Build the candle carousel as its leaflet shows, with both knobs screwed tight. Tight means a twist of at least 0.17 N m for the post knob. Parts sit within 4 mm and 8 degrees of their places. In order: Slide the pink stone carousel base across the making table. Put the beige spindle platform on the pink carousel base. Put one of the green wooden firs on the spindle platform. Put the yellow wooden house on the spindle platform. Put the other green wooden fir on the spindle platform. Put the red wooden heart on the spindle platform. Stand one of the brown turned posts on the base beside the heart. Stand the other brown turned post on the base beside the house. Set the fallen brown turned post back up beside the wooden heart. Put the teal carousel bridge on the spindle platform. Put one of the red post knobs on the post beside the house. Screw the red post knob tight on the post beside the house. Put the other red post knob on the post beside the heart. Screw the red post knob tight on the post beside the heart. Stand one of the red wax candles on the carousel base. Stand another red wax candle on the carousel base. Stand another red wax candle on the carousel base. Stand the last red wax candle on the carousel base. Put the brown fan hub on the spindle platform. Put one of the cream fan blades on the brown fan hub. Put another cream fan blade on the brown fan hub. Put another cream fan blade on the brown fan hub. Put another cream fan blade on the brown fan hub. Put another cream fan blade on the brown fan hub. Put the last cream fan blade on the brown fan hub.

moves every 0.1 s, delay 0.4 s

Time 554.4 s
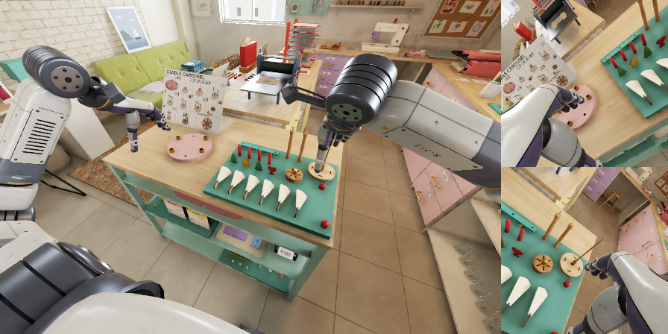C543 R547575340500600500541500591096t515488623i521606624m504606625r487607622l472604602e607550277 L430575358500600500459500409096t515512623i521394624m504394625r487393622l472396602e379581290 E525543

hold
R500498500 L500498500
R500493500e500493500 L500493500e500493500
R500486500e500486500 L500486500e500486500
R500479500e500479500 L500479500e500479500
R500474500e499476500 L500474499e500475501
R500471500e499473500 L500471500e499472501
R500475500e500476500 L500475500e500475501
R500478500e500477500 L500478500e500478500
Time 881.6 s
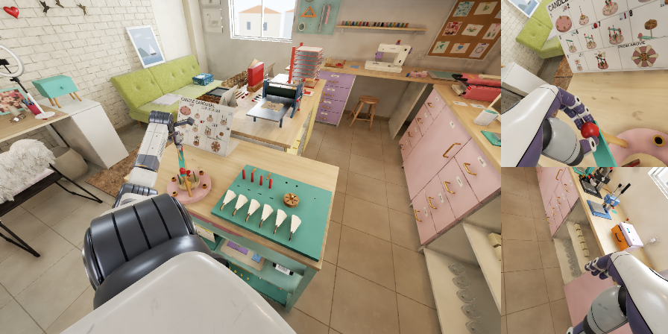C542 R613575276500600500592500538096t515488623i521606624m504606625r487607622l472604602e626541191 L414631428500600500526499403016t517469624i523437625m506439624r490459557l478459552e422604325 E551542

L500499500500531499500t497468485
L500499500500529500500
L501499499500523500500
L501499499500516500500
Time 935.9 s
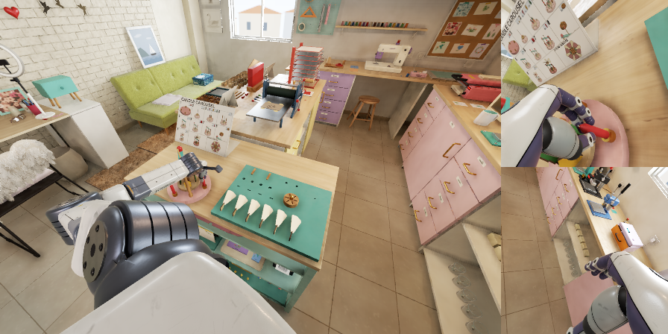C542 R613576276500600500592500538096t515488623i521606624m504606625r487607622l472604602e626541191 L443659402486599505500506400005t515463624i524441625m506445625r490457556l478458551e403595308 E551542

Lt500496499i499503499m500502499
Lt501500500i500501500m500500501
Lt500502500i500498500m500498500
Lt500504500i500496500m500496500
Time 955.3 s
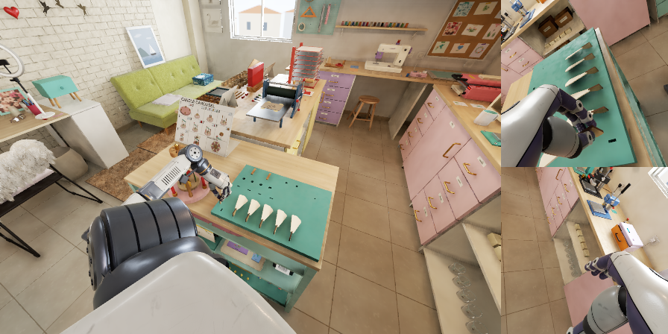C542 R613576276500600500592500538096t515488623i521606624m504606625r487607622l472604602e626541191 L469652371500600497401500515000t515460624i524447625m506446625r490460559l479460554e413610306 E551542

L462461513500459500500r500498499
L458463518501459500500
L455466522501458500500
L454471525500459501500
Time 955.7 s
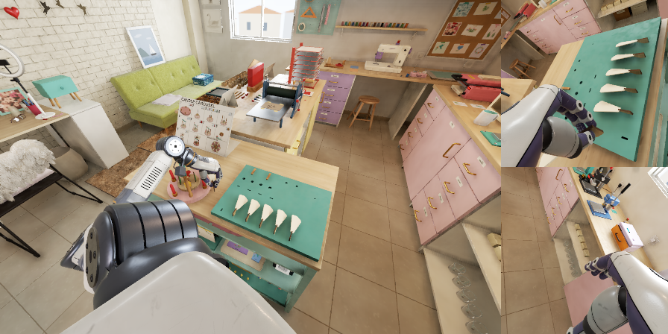C542 R613576276500600500592500538096t515488623i521606624m504606625r487607622l472604602e626541192 L462633372503600499408502460000t515460624i524447625m506446625r490459557l478459551e409611295 E551542

L455475527500459501500
L457480528500459501500
L460483529501459501500
L462486530501459501500
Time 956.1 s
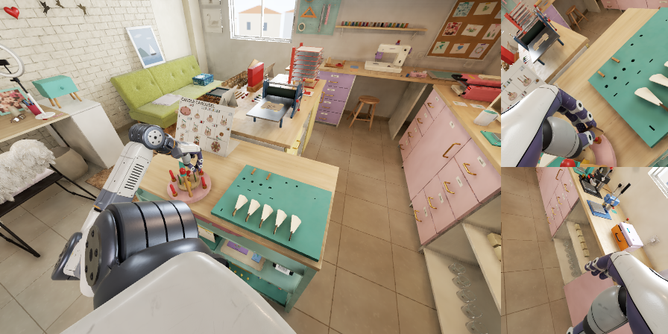C542 R613576276500600500592500538096t515488623i521606624m504606625r487607622l472604602e626541192 L446618379503600501445503416000t515460624i524447625m506446625r490457556l478459551e407610292 E551542

L468490529500459502500
L473495529500459502500
L480502525500465502500e503485526
L488509519500475501500e502489518
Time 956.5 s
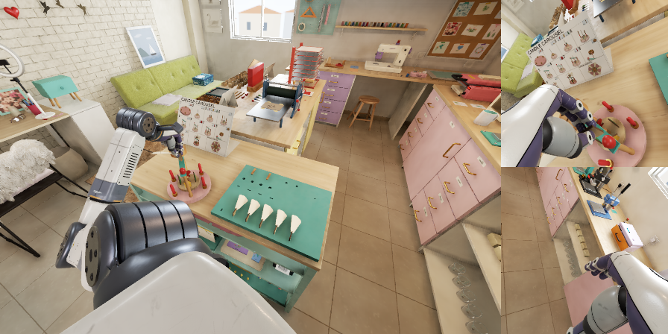C542 R613576276500600500592500538096t515488623i521606624m504606625r487607622l472604602e626541191 L428609390502600503499503400000t515460624i524447625m506446625r490457556l478459551e406607299 E551542

L494511511500485501500
L498507505500493501500
L499502501
hold
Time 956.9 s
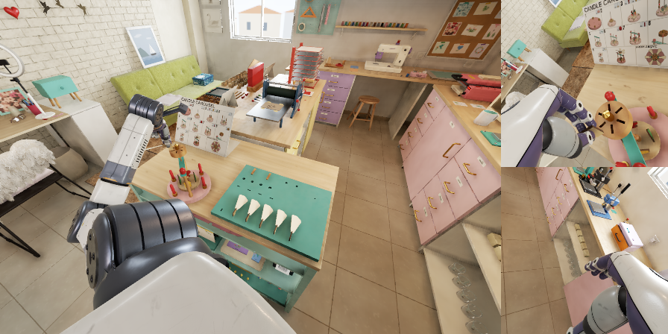C542 R613576276500600500592500538096t515488623i521606624m504606625r487607622l472604602e626541191 L417606400499600504551504414000t515460624i524447625m506446625r490457556l478459551e407602310 E551542

hold
hold
Lt503482493i497510495
L501501500
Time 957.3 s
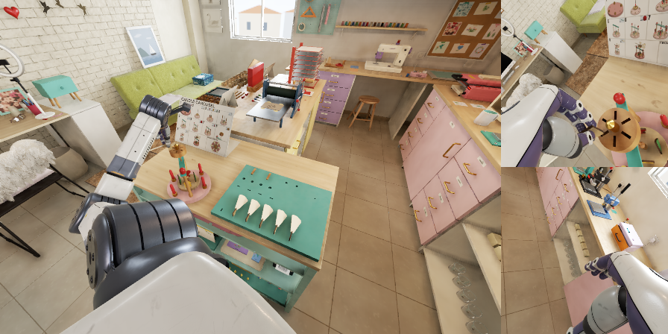C542 R613576276500600500592500538096t515488623i521606624m504606625r487607622l472604602e626541191 L415609403498600504563504422000t515460624i524447625m506446625r490457556l478459551e408600312 E551542

hold
hold
hold
L502504502500499502500
L504506503500499503500
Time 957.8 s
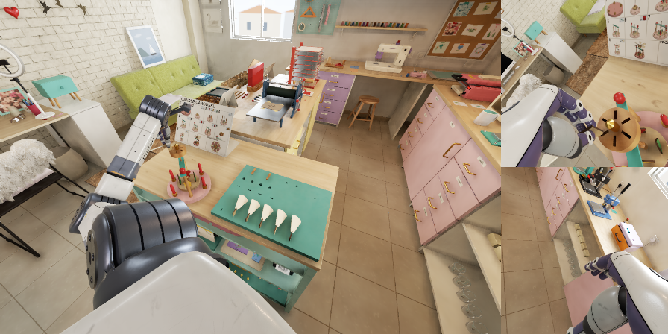C542 R613576276500600500592500538096t515488623i521606624m504606625r487607622l472604602e626541191 L415609403497600504563504422000t515460624i524447625m506446625r490457556l478459551e408600312 E551542

L504505503500499503500
hold
L500500500
hold
hold
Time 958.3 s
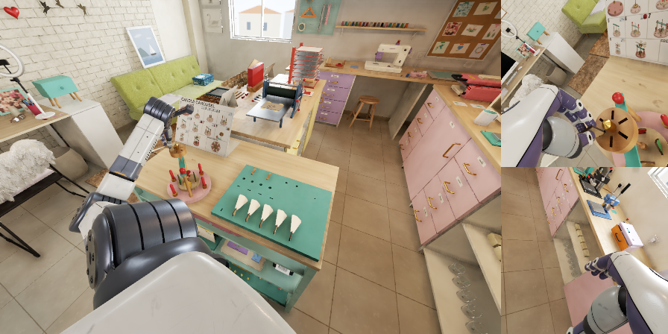C542 R613576276500600500592500538096t515488623i521606624m504606625r487607622l472604602e626541191 L416611404495600504563506423000t515460624i524447625m506446625r490457556l478459551e408600313 E551542

hold
hold
L499501500499500500500
L499501501
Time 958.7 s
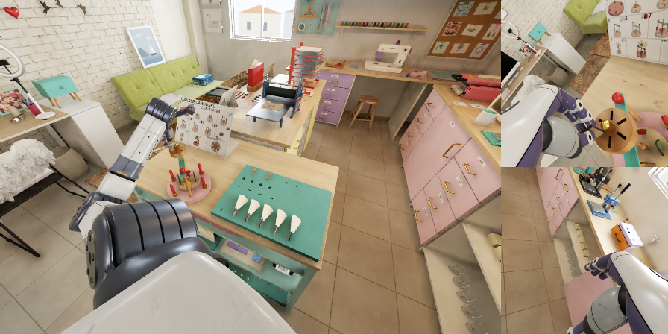C542 R613576276500600500592500538096t515488623i521606624m504606625r487607622l472604602e626541192 L416611404494600504563507423000t515460624i524447625m506446625r490457556l478459551e408600313 E551542

L499503501
L500504501
L499506500
L499506500
L500507500
L501507500m499510495
